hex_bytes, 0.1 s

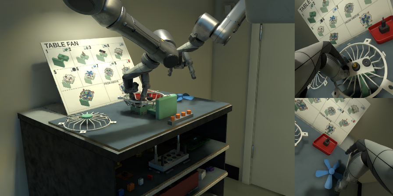R 137 233 1296, 0 100 0, -73 0 68, 73, tips 9 -10 133, 16 112 134, 7 47 80, -11 44 71. L -43 285 1096, -1 100 0, 88 0 -47, 6, tips 16 -33 134, 17 -64 135, 7 -47 74, -11 -43 66. Camera 346, 0 25 97, 100 2 0

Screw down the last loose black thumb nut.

8018018008008008004A28008008008008008008008008008008008008028007FC8017FFAD4FFF8008008008008008008008008008007FA7F4
